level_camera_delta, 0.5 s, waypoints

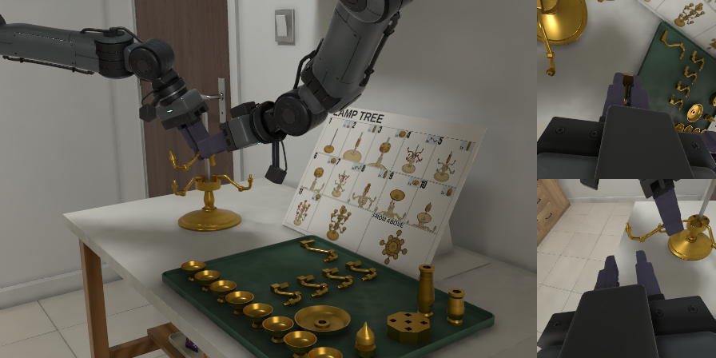R -106 211 1077, -74 37 56, 60 0 80, 27. L -133 248 1211, 44 89 8, 70 -29 -65, 11. Base. Camera 450, -1 25 97, 100 2 0

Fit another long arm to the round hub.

R501500500500500500500 L424507603527560521489 B500500500
